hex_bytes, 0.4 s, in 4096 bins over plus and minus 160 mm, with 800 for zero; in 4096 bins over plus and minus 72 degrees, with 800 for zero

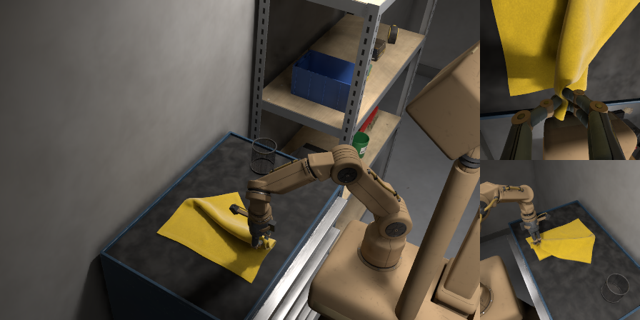R 99 1104 948, 9 98 16, 45 -18 87, 0, tips 0 -5 118, 10 8 122, -10 9 122. Camera 1176, 2 65 76, 100 -4 0

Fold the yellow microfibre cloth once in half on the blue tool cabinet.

81670B96F800800800FFF800800800800800800800800800
